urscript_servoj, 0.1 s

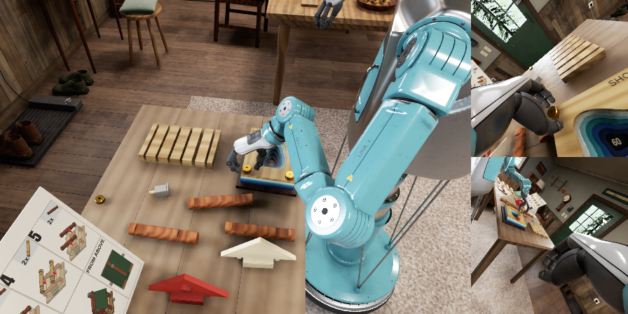R joints -34 64 39 103 123 -70 -73, 340 -414 203, 16 30 -94, 47 81 34, 12, tips 16 33 125, 21 60 126, 4 60 125. L joints 19 49 -49 131 5 -93 84, 374 249 73, 1 -1 -100, -90 -44 0, 37, tips 15 -21 124, 24 -73 125, 6 -73 125. Torso joints 360. Base. Camera 161 828 748, 27 -64 -72, -92 -40 1
servoj([-0.5857, 1.1104, 0.6742, 1.8013, 2.1458, -1.2132, -1.2774]) # right
rq_move(224) # right
set_thumb([0.016, 0.033, 0.125]) # right
set_index([0.021, 0.060, 0.126]) # right
set_middle([0.004, 0.060, 0.125]) # right
servoj([0.3273, 0.8582, -0.8577, 2.2893, 0.0815, -1.6222, 1.4679]) # left
rq_move(156) # left
set_thumb([0.015, -0.021, 0.124]) # left
set_index([0.024, -0.073, 0.125]) # left
set_middle([0.006, -0.073, 0.125]) # left
set_torso([0.360])
set_base([0.000, 0.000, 0.0000])

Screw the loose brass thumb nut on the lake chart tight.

rq_move(225) # right
set_thumb([0.016, 0.034, 0.124]) # right
set_index([0.021, 0.061, 0.126]) # right
set_middle([0.004, 0.060, 0.126]) # right
servoj([0.3337, 0.8364, -0.8594, 2.2809, 0.0749, -1.6654, 1.4771]) # left
rq_move(155) # left
set_thumb([0.015, -0.020, 0.124]) # left
